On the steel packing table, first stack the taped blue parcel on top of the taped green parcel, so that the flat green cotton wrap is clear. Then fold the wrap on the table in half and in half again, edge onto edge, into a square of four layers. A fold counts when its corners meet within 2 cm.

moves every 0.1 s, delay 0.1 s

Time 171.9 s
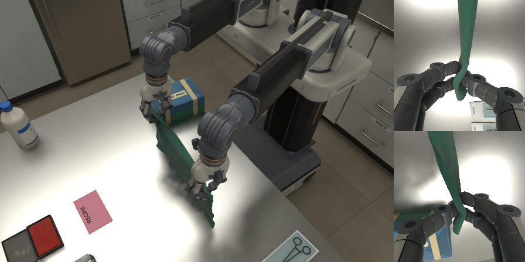C550 R473690422490599497410490458000t500494643i512507646m488506645e491634445 L511690356491600497590509542000t500506643i512493645m488493645e530634379

R510485516499510504500 L489484506499511505500
R512488518499510505500 L486486506499510505500
R512491518499510504500 L484489506499509504500
R511494516499509504500 L484494505498509504500
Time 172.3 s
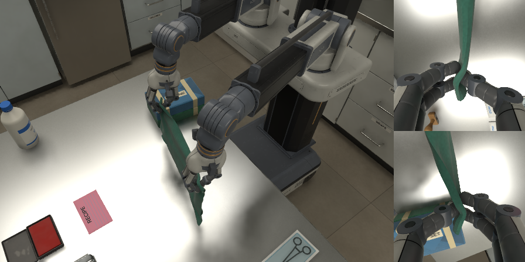C550 R477685428484599497406483472000t500494643i512507646m488506645e498630451 L506684358484599497594516529000t500506643i512493645m488493645e530629380

R510496514499509504500 L483497504498509504500
R510498513499508504500 L484498505499509504500
R510499512499508503500 L485498506499508504500
R509500511500507503500 L485498507499507504500
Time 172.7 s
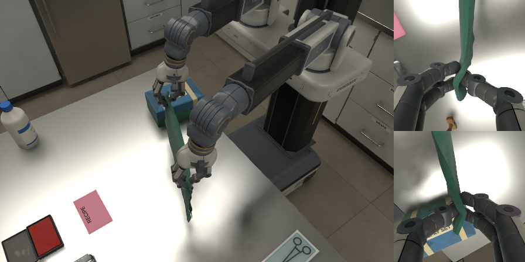C550 R481684433478598497404478484000t500494643i512507646m488506645e505630456 L499683359479598498596521516000t500506643i512493645m488493645e527629381

R509501510500506503500 L486499507499506504500
R508500509500506503500 L487500507499506503500
R507500507499505502500 L489500506499505502500
R506499506499504501500 L489500505499504502500
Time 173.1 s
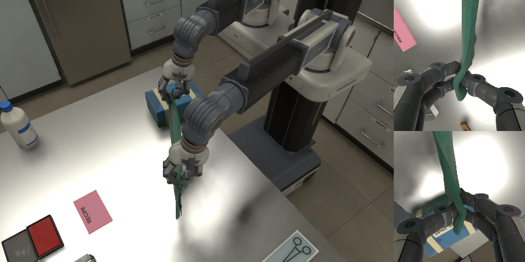C550 R484684437474597499404474493000t500494643i512507646m488506645e511631459 L493684362474597498596526507000t500506643i512493645m488493645e524630383

R505500505500503501500 L491499504499503502500
R503499503500502501500 L495499503
hold
hold
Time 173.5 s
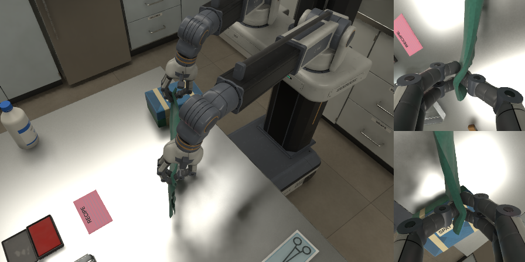C550 R485684438473596500404473496000t500494643i512507646m488506645e513632461 L489684362472596498596528504000t500506643i512493645m488493645e522630384

hold
hold
hold
hold
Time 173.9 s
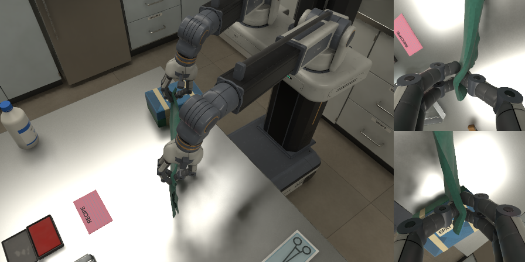C550 R485684438473596499404473496000t500494643i512507646m488506645e513632461 L489684362472596498596528504000t500506643i512493645m488493645e522630384

hold
hold
hold
hold
